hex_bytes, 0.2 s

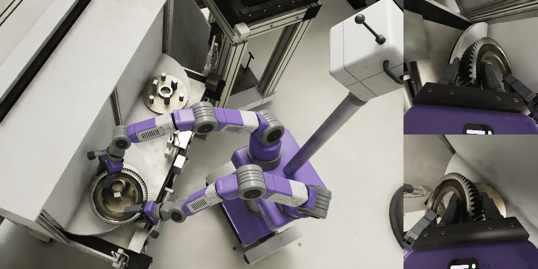R -224 1388 474, -35 84 -42, -56 18 81, 51. L -108 1452 352, -83 55 4, -50 -78 37, 52. Camera 2221, 11 89 44, 99 -12 0

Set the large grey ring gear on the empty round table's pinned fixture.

7EF7EE70582B85B8678FD8078B874D7FA7ED89F8BE
